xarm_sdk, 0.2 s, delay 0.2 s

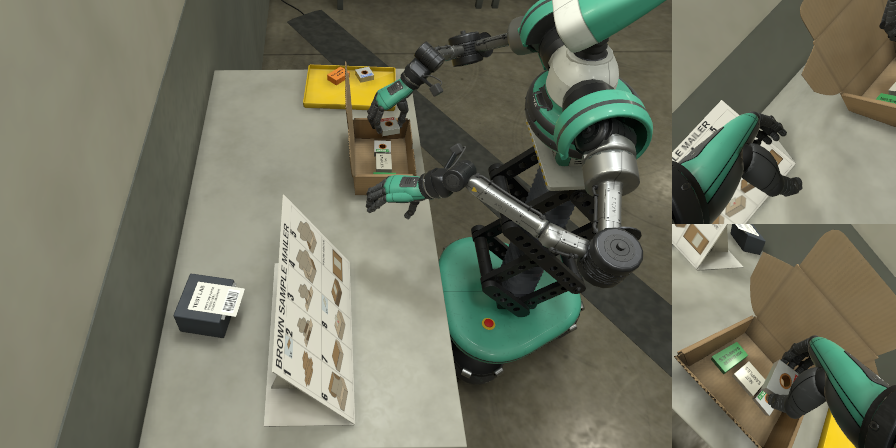R 474 -74 136, 0 1 -100, 96 28 0, 43, tips 15 16 124, 21 74 126, 4 74 125, -12 73 122, -28 69 109. L 489 262 175, 18 -6 -98, -92 34 -19, 69, tips 14 -5 124, 21 -89 125, 4 -89 125, -12 -90 122, -28 -91 108. Base. Camera 618 1160 1208, 0 -63 -77, -100 0 0
right.set_servo_cartesian([473.8, -73.7, 136.3, -179.9, -0.3, 106.1])
right.set_gripper_position(384)
right.move_thumb(15.3, 15.8, 124.4)
right.move_index(20.9, 74.2, 125.7)
right.move_middle(4.3, 74.1, 124.9)
right.move_ring(-12.3, 73.5, 121.6)
right.move_little(-27.5, 68.8, 109.2)
left.set_servo_cartesian([488.9, 261.5, 175.1, -169.1, 0.0, -110.0])
left.set_gripper_position(615)
left.move_thumb(14.5, -4.9, 124.4)
left.move_index(21.3, -89.2, 125.1)
left.move_middle(3.9, -89.4, 125.0)
left.move_ring(-12.5, -90.1, 121.8)
left.move_little(-27.6, -91.5, 108.4)
base.move(0.0, 0.0, 0.0)

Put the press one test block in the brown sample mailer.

right.set_servo_cartesian([481.3, 18.6, 98.3, -180.1, 0.1, 89.9])
right.set_gripper_position(253)
right.move_thumb(17.8, 60.7, 107.5)
right.move_index(20.0, 46.0, 116.7)
right.move_middle(4.7, 61.3, 120.9)
right.move_ring(-12.3, 67.1, 120.2)
right.move_little(-27.5, 68.7, 109.1)
left.set_servo_cartesian([488.7, 261.6, 175.1, -169.0, 0.0, -110.0])
left.set_gripper_position(617)
left.move_thumb(14.6, -4.6, 124.3)
left.move_index(21.5, -89.2, 124.9)
left.move_middle(3.9, -89.7, 124.9)
left.move_ring(-12.5, -90.0, 121.8)
left.move_little(-27.6, -91.5, 108.6)
base.move(0.0, 0.1, 0.0)
